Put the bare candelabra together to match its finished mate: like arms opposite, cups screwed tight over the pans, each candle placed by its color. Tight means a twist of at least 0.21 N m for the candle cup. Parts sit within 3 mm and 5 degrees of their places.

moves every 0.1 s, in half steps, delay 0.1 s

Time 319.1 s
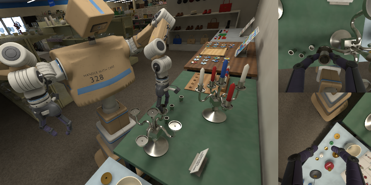C531 R409593343501600500600499501036t500473646i500526646e356513343 L517612390500600499440500420022t500519646i500481646e527516441

L500498506500506500500
L500498506500506500500
L498496507500508500500
hold
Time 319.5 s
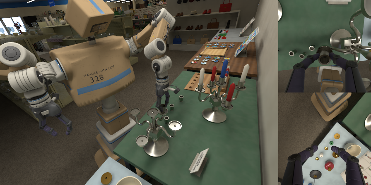C531 R409593343501600500600499501036t500473646i500526646e356513343 L517612390500600499437500422022t500519646i500481646e527516441

L500498506501506499500
L500498506501506499500
L498496507500508500500
hold
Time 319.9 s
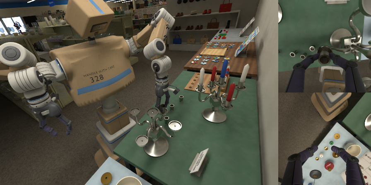C531 R409593343501600500600499501036t500473646i500526646e356513343 L517612390501600500434500425022t500519646i500481646e526516441

L500498506500506500500
L500498506500506500500
L498496504500498500500
hold
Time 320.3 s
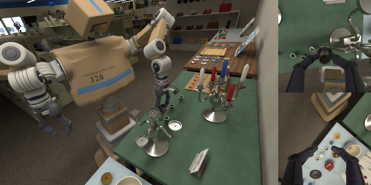C531 R409593343501600500600499501036t500473646i500526646e356513343 L517612390501600499432500427022t500519646i500481646e526516441

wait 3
Lt500487495i500518493
Lt500501500i500501500
Lt500502500i500498500
Lt500504500i500496500
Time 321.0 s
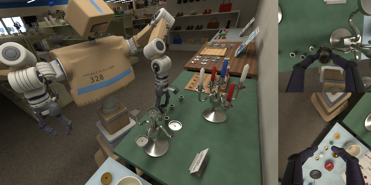C531 R409593343501600500600499501036t500473646i500526646e356513343 L517612390501600500434500425023t500520646i500480646e526516441

Lt500507500i500493500
Lt500507500i500492500
Lt500505500i500495500
Lt500501500
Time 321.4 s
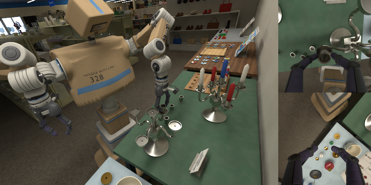C531 R409593343501600500600499501036t500473646i500526646e356513343 L517612390501600500433500425037t500527646i500474646e526516441

L500498503500490500500
L500498503499468501500
L501498504499442501500
L503498503499416501500
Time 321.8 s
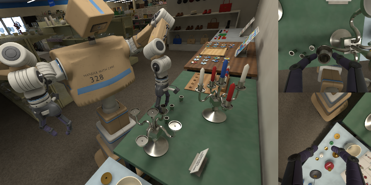C531 R409593343501600500600499501036t500473646i500526646e356513343 L517612390500600499441500419040t500528646i500472646e527517441

L500498503500398500500i500500501
L500498503500394500500
L500498503500392500500
L500498503499392501500
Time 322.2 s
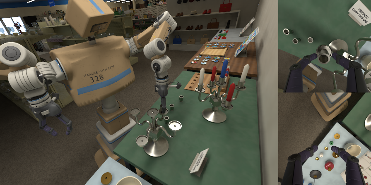C531 R409593343501600500600499501036t500473646i500526646e356513343 L517612390500600499503499400040t500528646i500471647e529520441

L498498504499394501500e507516496
L500498506499394501500e504516496
L500498503500406500500e502510496
L500498503500426500500e496502496
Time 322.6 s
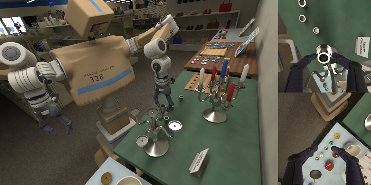C531 R409593343501600500600499501036t500473646i500526646e356513343 L517612390501600499572499431040t500528646i500471647e532524441

L500498503500452500500e495496497
L501498504500478500500
L500496503
hold
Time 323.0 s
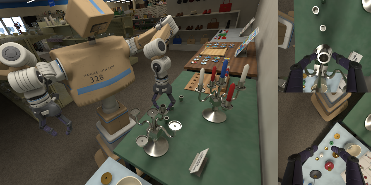C531 R409593343501600500600499501036t500473646i500526646e356513343 L517612390501600499593499463040t500528646i500471647e531524440

hold
Lt500498500i500505499
L498498504t500491498i500514496
Lt500496499i500506498
Lt500489497i500515496
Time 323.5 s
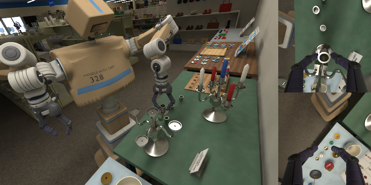C531 R409593343501600500600499501036t500473646i500526646e356513343 L517612390501600499593499463028t500524645i500478645e531524440

Lt500503501i500495502
Li500494502
Lt500505502i500493502
Li500496501
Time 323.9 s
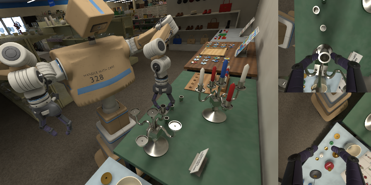C531 R409593343501600500600499501036t500473646i500526646e356513343 L517612390501600499593499463032t500525646i500476647e531524440

Lt500501500i500499500
Lt500494500i500506500
hold
Lt500494500
Lt500494500i500506500
